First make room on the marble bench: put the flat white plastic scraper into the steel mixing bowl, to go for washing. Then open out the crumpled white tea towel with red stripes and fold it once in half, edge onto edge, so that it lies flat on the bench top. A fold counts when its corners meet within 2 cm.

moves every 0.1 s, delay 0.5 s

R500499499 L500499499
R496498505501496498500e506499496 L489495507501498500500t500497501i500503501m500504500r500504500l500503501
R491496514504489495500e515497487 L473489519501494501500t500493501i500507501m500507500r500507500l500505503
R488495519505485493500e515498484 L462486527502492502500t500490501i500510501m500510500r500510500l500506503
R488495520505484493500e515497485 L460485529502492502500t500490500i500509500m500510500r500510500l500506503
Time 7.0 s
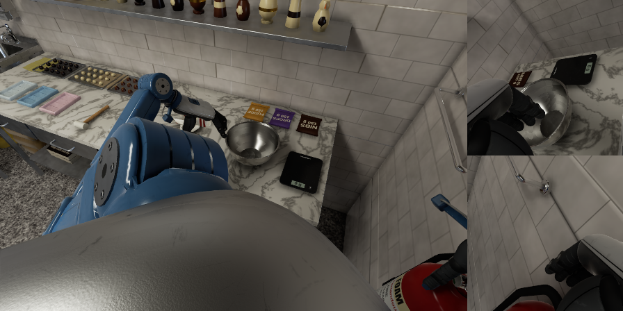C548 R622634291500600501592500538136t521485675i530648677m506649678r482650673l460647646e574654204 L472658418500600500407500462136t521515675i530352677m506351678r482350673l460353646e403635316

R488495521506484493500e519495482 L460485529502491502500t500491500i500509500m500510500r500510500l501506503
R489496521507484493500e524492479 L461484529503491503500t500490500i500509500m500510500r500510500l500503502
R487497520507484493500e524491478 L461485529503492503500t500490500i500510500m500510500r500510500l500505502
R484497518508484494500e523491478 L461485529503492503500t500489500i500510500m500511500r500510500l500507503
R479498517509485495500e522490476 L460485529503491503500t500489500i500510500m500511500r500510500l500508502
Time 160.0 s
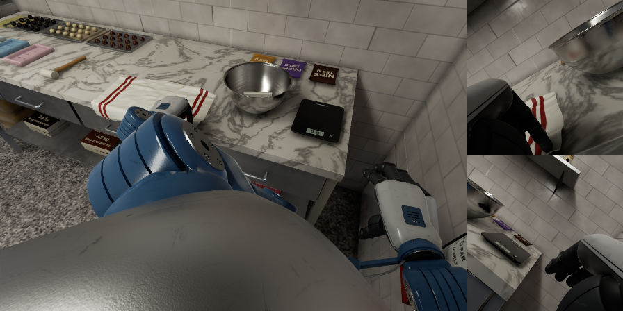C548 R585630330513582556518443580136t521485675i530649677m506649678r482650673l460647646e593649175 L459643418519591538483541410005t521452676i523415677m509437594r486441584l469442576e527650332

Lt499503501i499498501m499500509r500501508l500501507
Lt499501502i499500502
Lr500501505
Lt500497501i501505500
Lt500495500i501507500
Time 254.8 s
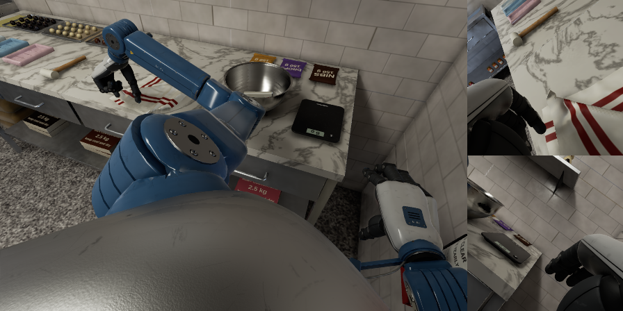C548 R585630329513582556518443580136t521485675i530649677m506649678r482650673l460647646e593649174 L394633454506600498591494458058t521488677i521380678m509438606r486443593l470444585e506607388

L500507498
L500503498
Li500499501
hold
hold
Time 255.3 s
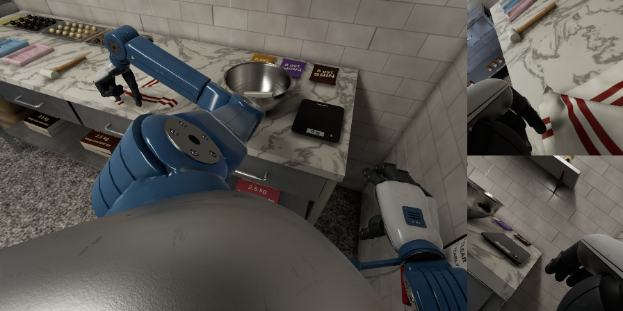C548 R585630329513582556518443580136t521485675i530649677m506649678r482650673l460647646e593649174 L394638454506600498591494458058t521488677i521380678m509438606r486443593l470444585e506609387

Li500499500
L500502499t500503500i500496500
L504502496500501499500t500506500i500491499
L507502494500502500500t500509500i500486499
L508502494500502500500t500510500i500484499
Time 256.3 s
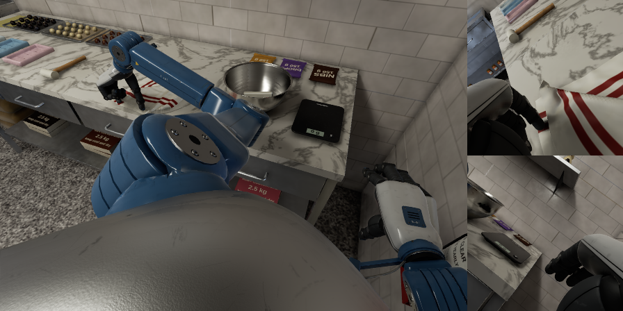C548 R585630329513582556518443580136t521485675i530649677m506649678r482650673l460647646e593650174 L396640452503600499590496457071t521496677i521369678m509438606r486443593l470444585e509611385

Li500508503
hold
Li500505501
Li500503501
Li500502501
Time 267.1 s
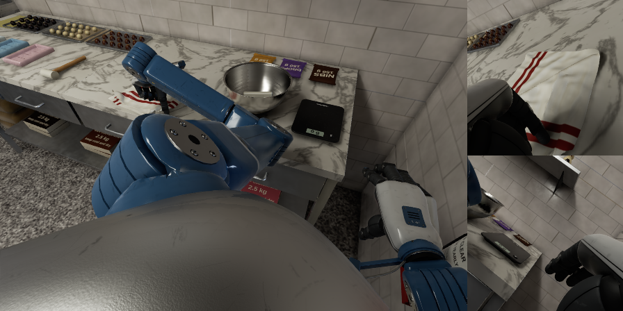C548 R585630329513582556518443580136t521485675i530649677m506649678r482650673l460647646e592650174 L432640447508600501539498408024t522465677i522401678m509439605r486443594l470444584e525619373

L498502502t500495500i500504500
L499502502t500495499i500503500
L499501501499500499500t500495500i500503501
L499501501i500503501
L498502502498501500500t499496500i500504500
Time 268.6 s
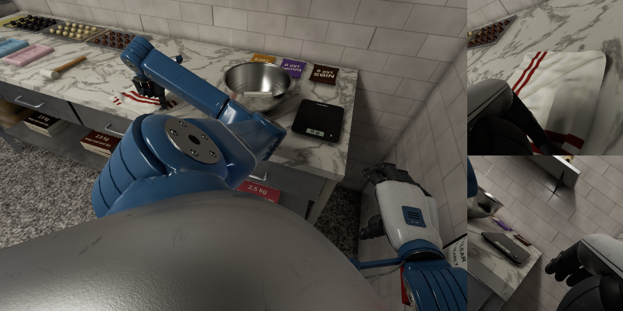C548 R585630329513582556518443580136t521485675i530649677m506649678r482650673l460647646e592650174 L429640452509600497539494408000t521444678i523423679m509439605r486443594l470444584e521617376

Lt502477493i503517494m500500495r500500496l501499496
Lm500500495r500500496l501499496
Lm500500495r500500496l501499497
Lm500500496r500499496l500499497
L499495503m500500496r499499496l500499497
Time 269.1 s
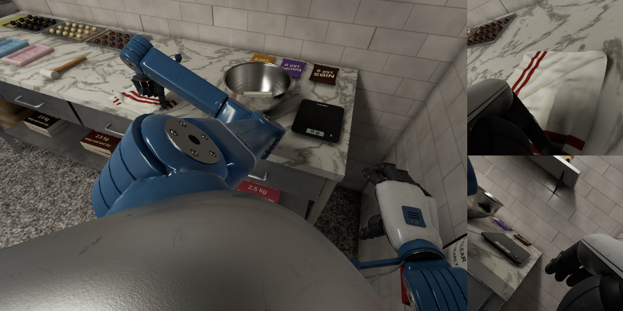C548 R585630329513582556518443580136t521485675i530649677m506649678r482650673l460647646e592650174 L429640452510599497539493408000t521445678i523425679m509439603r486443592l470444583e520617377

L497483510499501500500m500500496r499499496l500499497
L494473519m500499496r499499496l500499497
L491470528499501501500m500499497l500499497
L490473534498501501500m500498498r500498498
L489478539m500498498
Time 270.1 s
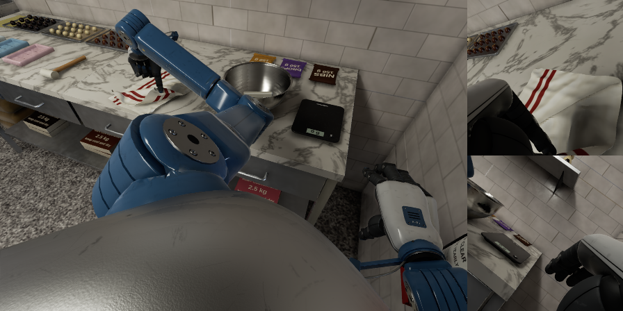C548 R585630329513582556518443580136t521485675i530649677m506649678r482650673l460647646e593650174 L425627467509599492537490408000t521444678i524425679m509437590r486441580l469441573e511609385

L498497504
hold
L500499499
hold
hold
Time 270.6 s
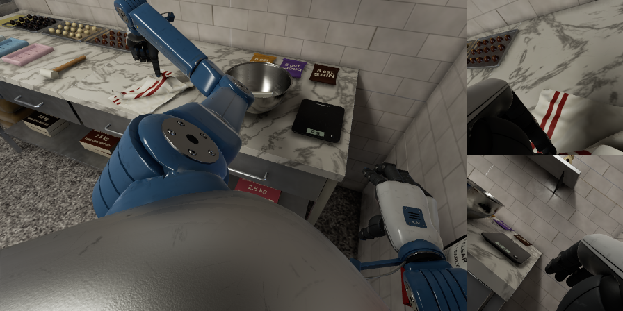C548 R585630329513582556518443580136t521485675i530649677m506649678r482650673l460647646e593649173 L420622484508599488536486408000t521444678i524425679m509436589r486439580l469441572e498598394

hold
hold
hold
hold
hold
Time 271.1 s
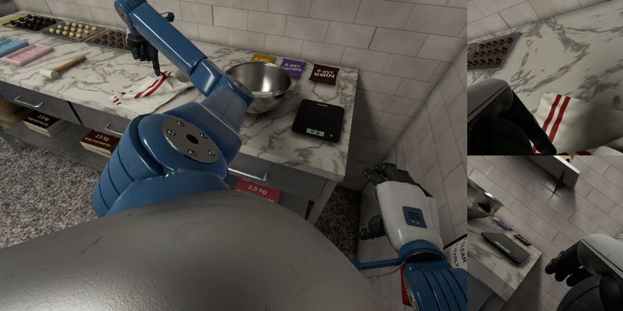C548 R585630329513582556518443580136t521485675i530649677m506649678r482650673l460647646e593649173 L420622486508599490536488408000t521444678i524425679m509436589r486439580l469441572e497598394

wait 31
L495502517500501500500
L490505535499501501500
L487508541
L488510539500501501500
L489512535
L490513531502500501500
L492514527502500501500
L493514524502500502500
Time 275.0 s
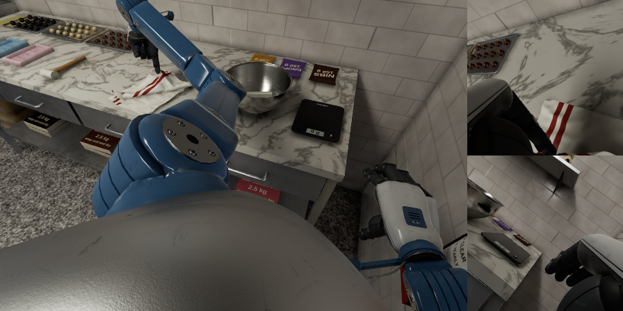C548 R585630329513582556518443580136t521485675i530649677m506649678r482650673l460647646e593649174 L417624496507599488536486408000t521444678i524425679m509436589r486439580l469441572e492595396

L494512519502500501500
L495510513502500501500
L496506508
L498503504
hold
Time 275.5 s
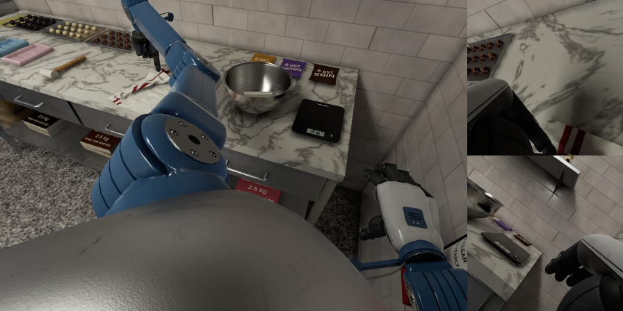C548 R586630329513582556518443580136t521485675i530649677m506649678r482650673l460647646e593649173 L413633513507599484534483408000t521444678i524425679m509436589r486439580l469441572e473584400

L500499499
hold
hold
hold
hold
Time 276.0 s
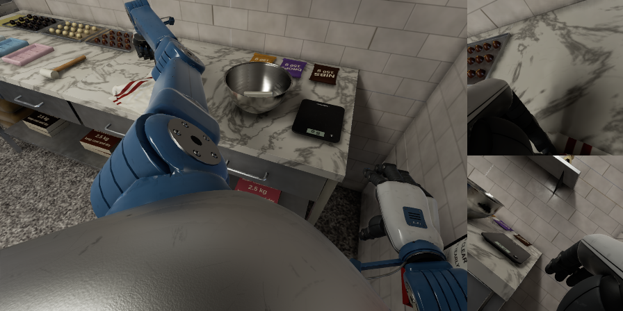C548 R586630329513582556518443580136t521485675i530649677m506649678r482650673l460647646e593649173 L411637519506599485534484407000t521444678i524425679m509436589r486439580l469441572e463578400

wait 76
L499499500501501500500t502480493i503516494m500500501
L498500502503501501500t501492496i500505497m500502506r500501502l501502503
L497499503504501501500t500509498i498488499m500500510r500502505l501503507
L498498503503502501500t500517499i497481499m500501513r500503511l501503510
L498493503503502501500t500519500i498481500r500501506l501501508
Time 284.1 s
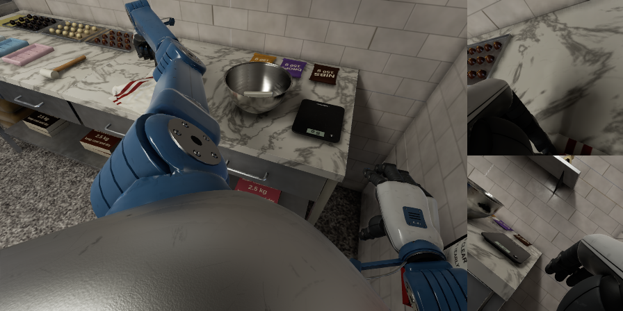C548 R586630329513582556518443580136t521485675i530649677m506649678r482650673l460647646e593649173 L411638520505599486534485407000t521444678i524425679m509436589r486439580l469441572e464579400

L498489501504501501500t500510500i499491500m500501505r500500503l500500505
L500484496504501501500r500500503
L503482491503501501500t500499500m500500501
L506484484503501501500r500500503
L507488478502501501500r500500502l501500500e530517497
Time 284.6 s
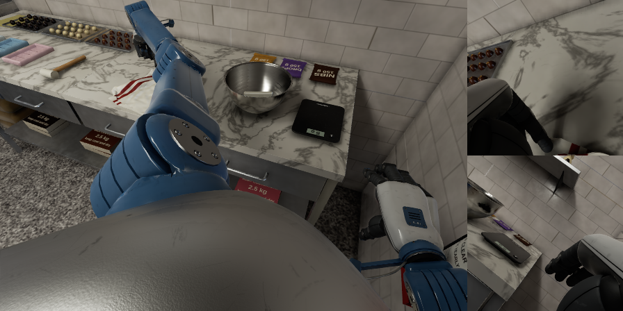C548 R586630329513582556518443580136t521485675i530649677m506649678r482650673l460647646e593649173 L410638522503599490532489406011t521456677i522411678m509437602r486443589l470445581e463579400

L507494479501501500500e524513497
L505499484
L502501490
hold
hold
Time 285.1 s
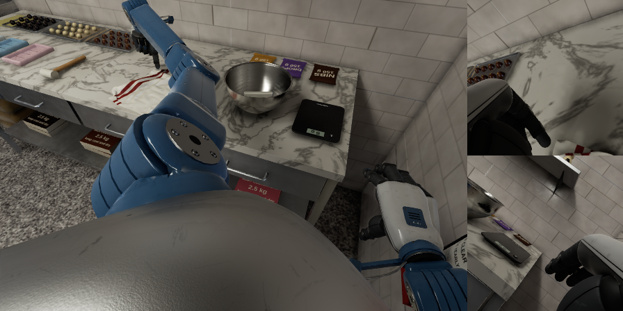C548 R586630329513582556518443580136t521485675i530649677m506649678r482650673l460647646e593649173 L411630519501600497530497405018t521461676i522406678m509438605r486442593l469444584e473585400

hold
hold
hold
L495501494501507500500t500497500i500502500
L491505491502514500500t500496500i500506500
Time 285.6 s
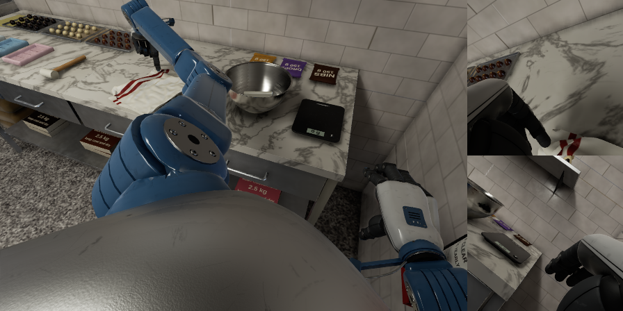C548 R585630329513582556518443580136t521485675i530649677m506649678r482650673l460647646e593649173 L413630513501600498530498404018t521461676i522406678m509438605r486443594l470444585e482590398

L488506489502516500500t500496500i500504500
L489506489501516500500t500496500i500504500
L490506490501515500500t500496500i500504500
L492508491501512499500t500499500i500501500
L495510494501507499500t500497499i500504499m499500499r500500499l500500499
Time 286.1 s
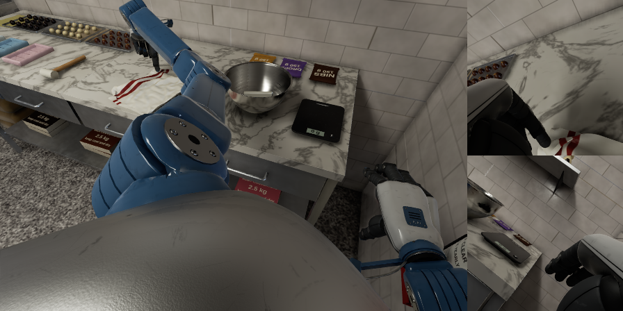C548 R585630329513582556518443580136t521485675i530649677m506649678r482650673l460647646e593649173 L412630512500600498523498403016t521459676i522407678m509438605r486443594l470444585e481590398

L497511497t500499500i500501500m499500501r500501500l500501500
L499509498t500499500i500501500m500501500l501500500
L500507498t501494499i501506499m500500498r500500498l501500498
Lt500500501i500500501m500500501r500499500l500500501
Lt500499500i500501500m500500501l500500501
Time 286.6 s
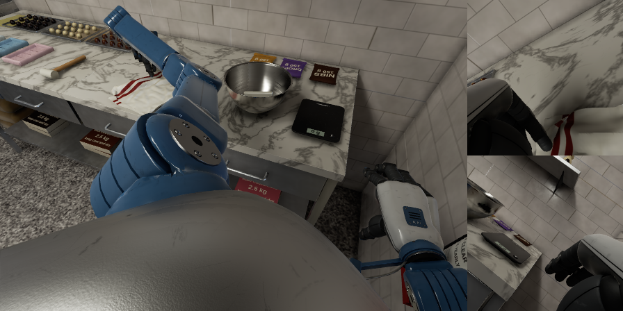C548 R586630329513582556518443580136t521485675i530649677m506649678r482650673l460647646e593649173 L407636508500600501496501400008t521454676i522412678m509438605r486443594l470444584e475591398

Lt500493498i501506498m500500497r500499498l500499498
Lt500491497i501509497r500500496l501499496
L499499499t500496499i500504499m500500495r500500496
Lt500502501i500498501m500500495r499500496l501499496
Lt500504501i499496501r499500496
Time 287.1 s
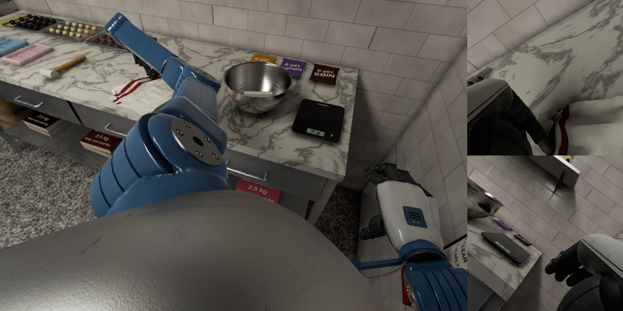C548 R586630329513582556518443580136t521485675i530649677m506649678r482650673l460647646e593649173 L407640508501600501495501400003t522451676i522416678m509438605r486443593l470445584e474592397

L500498498i499496501m500500496r500499497l500499497
Lt499503501m500500499r500499499l500500499
Lm500500501r500499501l500501501
Li500498501m500500503r500500502l501501502
Lm500500503r500500503l501501503
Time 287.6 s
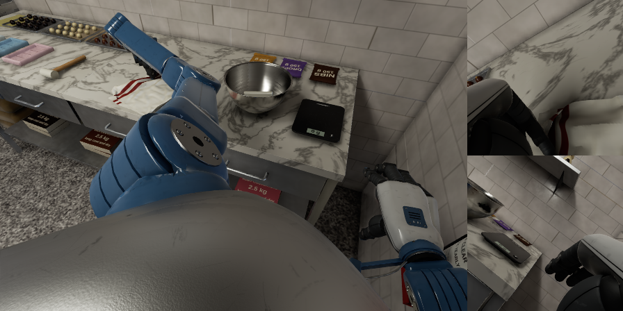C548 R586630329513582556518443580136t521485675i530649677m506649678r482650673l460647646e593649173 L407640508500600501495501400000t522445675i523422676m509438598r486442588l470443579e474592397

Lt500502501m500500503
Lm500500503r500500502l500500502
L500500501t500504501i499497501r500501502
L500501505t500513501i499487501m500500502r500501502l500500502
L500502507t500523501i498477501m500500503r500500503l500500502
L500502507t500524500i499476500r500500503l500500502
L501502506t500522500i499479500m499500502
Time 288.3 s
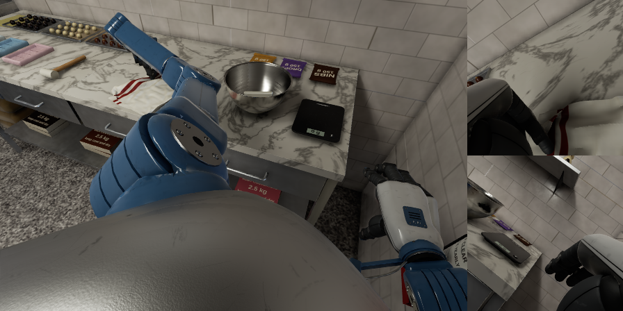C548 R586630329513582556518443580136t521485675i530649677m506649678r482650673l460647646e593649173 L407640508500600501495501400000t521448676i523418678m509438600r486442589l470444580e474592397

L501502507t499517500i499484500l501501501
L500502505t500514500i499486500
L500502502t500511500i499489500
Lt500508500i499490500
Lt500502500i500495500
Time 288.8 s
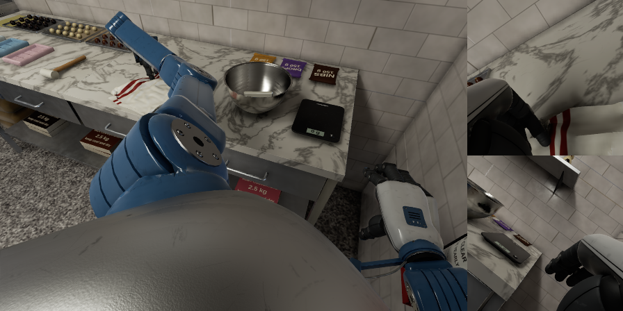C548 R585630329513582556518443580136t521485675i530649677m506649678r482650673l460647646e593649174 L407640511500600500496500400025t522465676i522401678m509438604r486443593l469444583e471590398

Lt500492500i501506500m500500499r500500499l500500499
Lt500485500i501512500m501500495r500500496l501500496
L501502499500501500500t501483499i501515499
L501502499m500500495r500500496l501499496
Lm500500496r499500496l501499496
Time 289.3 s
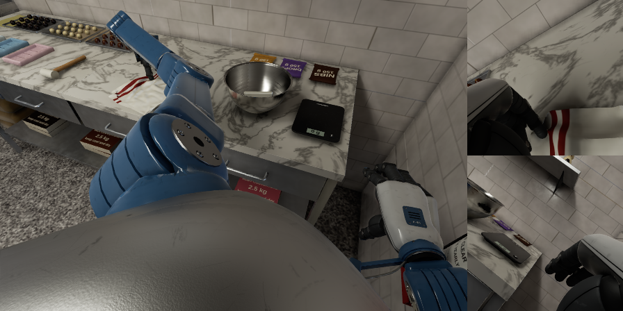C548 R585630329513582556518443580136t521485675i530649677m506649678r482650673l460647646e593649174 L407640514500600500496501400046t522480676i521388677m508438605r486443594l470445584e469589399

Lt500498500i500501500m500500496r499500496
Lt499501501i499499501m500500496r500499496l500499497
Lt499502501i499498501m500500496r500499497
Lm500500499r500498498l500499499
L500498498m500500502r499499501l500500502
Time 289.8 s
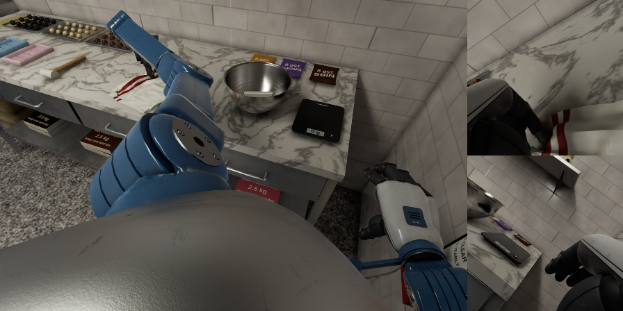C548 R585630329513582556518443580136t521485675i530649677m506649678r482650673l460647646e593649174 L407640514500600500495500400022t522463675i522402676m509438600r486443589l470444580e468589399

L500487497500499500500m500500504r500500503l500501503
L500477495500496500500i500499501m500500505r500500504l501501504
L500474490500492500500t500504501i500498501m500500509r500501507l501501506
L500479486500488500500t500507501i500495501r500501507l501501506
L500483484500485500500t500510501i500493500m500500503r500500503l500500503e523506499
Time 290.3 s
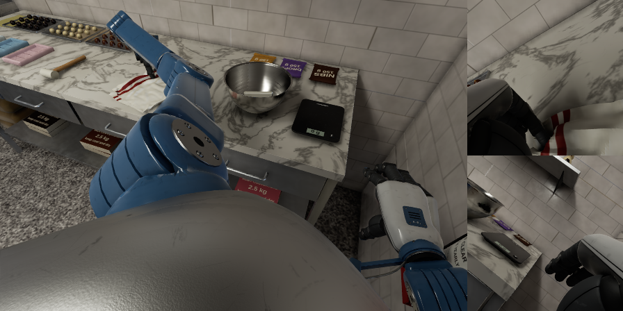C548 R585630329513582556518443580136t521485675i530649677m506649678r482650673l460647646e593649174 L407640514500600501495501400021t522462675i522403677m509438594r486442584l470443576e469589398

L500486484500484500500t500509500i500493500m500500502r500500501l500500501
L500489486499487500500
L499493490499491500500
L499496495
L499498498
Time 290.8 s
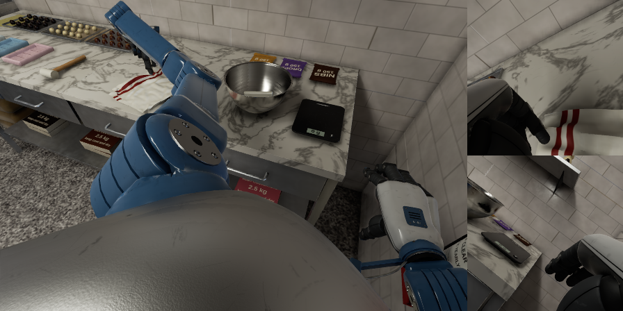C548 R586630329513582556518443580136t521485675i530649677m506649678r482650673l460647646e593649173 L407631510500600501506501400028t521467677i522398678m509438604r486443592l470444583e476590398

hold
hold
L486498486500493500500t500496500i499503500
L472497473500486500500t500493500i499507500
L466496467500483500500i500506500
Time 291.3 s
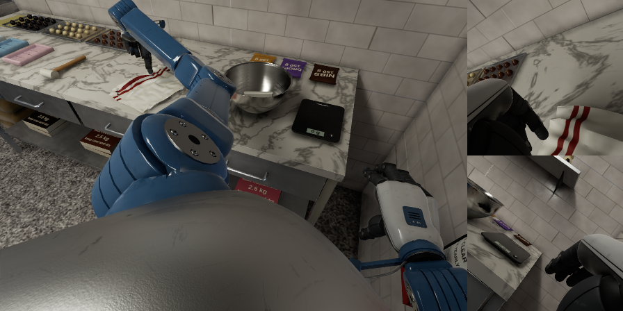C548 R585630329513582556518443580136t521485675i530649677m506649678r482650673l460647646e593649173 L407626504500600502526502404040t521476677i522392678m509438606r486443593l470444584e484593397

L466495468500483500500t500495500i500507500
L466496469499484500500t500496500i500506500
L466497469499484500500t500496500
L466496468499483501500i500505499m500500499
L466496468499483501500t501492499i501509498m500500496r500500498l501500498
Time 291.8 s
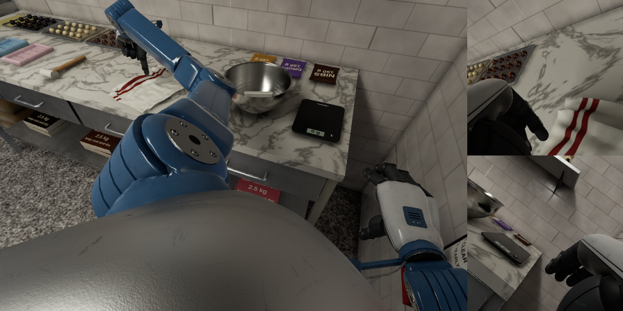C548 R585630329513582556518443580136t521485675i530649677m506649678r482650673l460647646e593649173 L401626499500600501536501407034t521472677i521395678m509438606r486443593l470444584e485594396

L466496468499483501500t500499500i500499500m499500500r500500501l501500500
L466496468499483501500l500500501
L469496471499485501500i499496501m500500502
L472497474499486500500
L479497480499490500500
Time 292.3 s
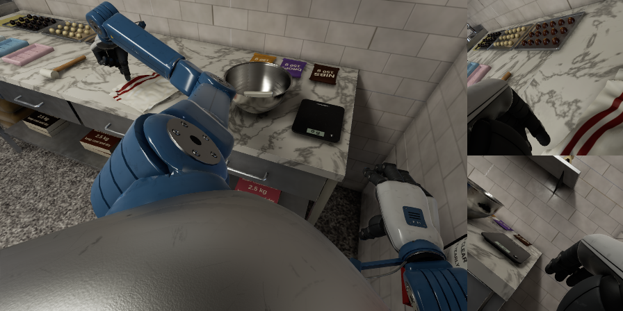C548 R585630329513582556518443580136t521485675i530649677m506649678r482650673l460647646e593649173 L384625483500600502563501422023t521465677i521403678m509438605r486443593l470444584e485597396

L486497487499493501500
L493498493
L498499497
hold
hold
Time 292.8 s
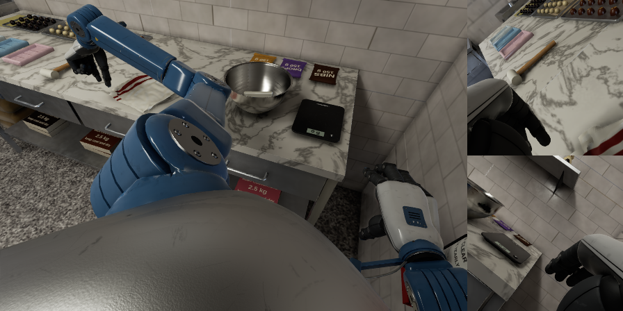C548 R586630329513582556518443580136t521485675i530649677m506649678r482650673l460647646e593649174 L367624468500600502583501444022t521464677i521403678m509438605r486443594l470444585e481596396

L509502498500499499500i500499500
L519506498501498498500t500504500i500496500
L524509498501498498500t500508500i500493500
L523508499501498497500t500510500i500490500
L522508499501498497500t500511500i500490500
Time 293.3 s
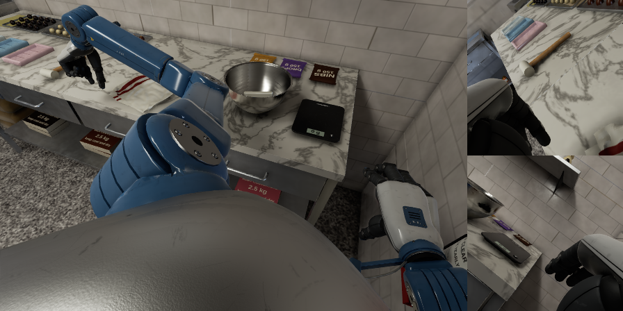C548 R586630329513582556518443580136t521485675i530649677m506649678r482650673l460647646e593649174 L363624465500600501586501449022t521464677i521403678m509438605r486443594l470444585e480596396

L521508498501499497500t500511500i500489500
L522509498500499497500t500511500i500490500
L520508498500498497500t501511500i500490500
L516512499t501511500i500490500
L509515499501499499500t500509500i500491500
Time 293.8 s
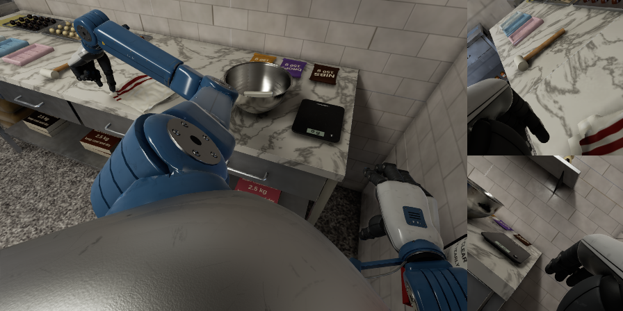C548 R586630329513582556518443580136t521485675i530649677m506649678r482650673l460647646e593649174 L373628465502600502587499451034t521472677i522395678m509438605r486443594l470444585e487599395

L504517499
L500514498500500499500
L499509498
L499504499
L500502498
